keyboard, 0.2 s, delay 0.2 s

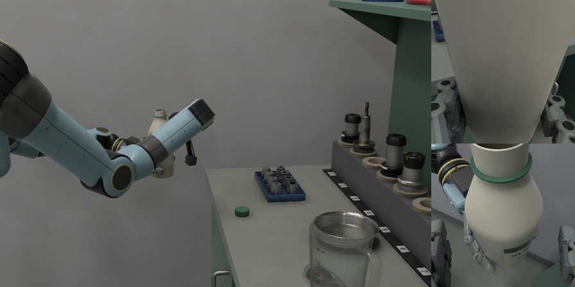R -152 458 1483, -47 55 69, 83 1 56, 104. L -143 531 1492, 91 26 -32, -34 0 -94, 68. Camera 599, 0 29 96, 100 0 0

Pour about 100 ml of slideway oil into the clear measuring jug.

R> a5 f2 w8 L> x10
